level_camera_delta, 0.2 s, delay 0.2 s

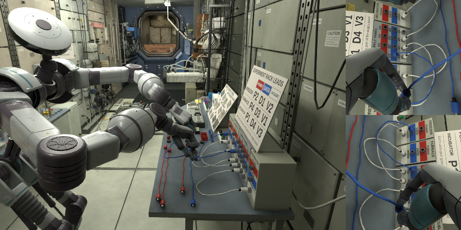R 87 500 930, 46 76 -45, 69 1 72, 2, tips 19 43 153, 31 74 156, 9 56 79. L 100 492 1221, 51 76 39, -60 -1 80, 4, tips 21 -41 153, 24 -74 155, 9 -56 79. Base. Camera 653, 0 32 95, 100 1 0

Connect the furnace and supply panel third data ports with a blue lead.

R553493517501465500498t510526491i497474490m500499500 L550495472499536501496t503475491i504525490m500500500 B500500500
